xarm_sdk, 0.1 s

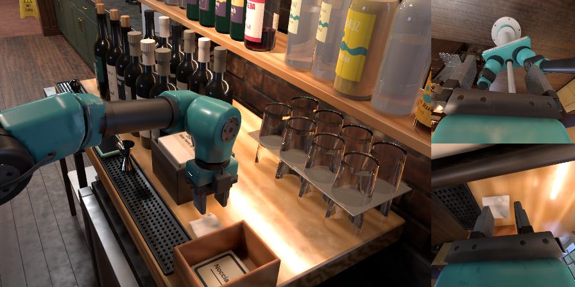R 613 -535 55, -1 1 -100, 89 -47 -1, 40. L 361 -69 316, 0 0 -100, -51 -86 0, 94. Camera 84 -852 577, 74 43 -52, 53 -85 4
right.set_servo_cartesian([613.0, -534.7, 54.7, -179.4, 0.0, 62.3])
right.set_gripper_position(366)
left.set_servo_cartesian([360.7, -68.8, 315.8, 180.0, 0.0, -30.4])
left.set_gripper_position(850)

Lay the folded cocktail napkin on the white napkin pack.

right.set_servo_cartesian([611.1, -535.9, 53.7, -180.0, -0.7, 51.0])
right.set_gripper_position(414)
